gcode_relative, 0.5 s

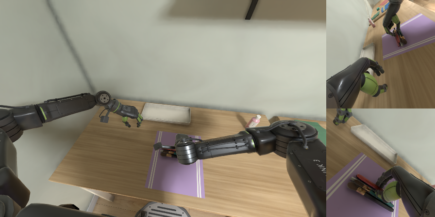R 395 -19 840, 0 1 -100, 100 0 0, 8, tips 14 33 124, 23 55 125, 6 55 125, -10 43 56, -22 42 51. L 476 235 881, -1 -1 -100, -33 94 0, 32, tips 15 -23 125, 24 -70 126, 7 -70 125, -10 -40 66, -21 -39 60. Base. Camera 103 14 1431, 68 10 -72, 15 -99 0

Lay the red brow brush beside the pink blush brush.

T1 G91 G1 X1.9 Y-2.6 Z7.4 A0.0 B0.0 C0.5 S15.4
T1 M100 (thumb) -0.6 -17.1 3.8
T1 M100 (index) 1.5 9.8 2.0
T1 M100 (middle) 0.4 9.7 2.4
T2 G91 G1 X1.1 Y-16.7 Z-0.4 A0.0 B0.0 C-0.2 S31.6
